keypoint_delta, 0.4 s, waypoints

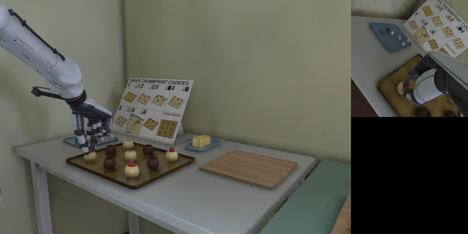R -301 288 939, 0 100 0, 31 0 95, 3, tips 21 49 176, 22 84 178, 10 64 89, -14 60 80, -31 60 72. Base. Camera 343, 0 19 98, 100 1 0

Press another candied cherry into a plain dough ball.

R493480518500500494502500504t500495500i499505500m500499502r500500501l500499501 B500500500
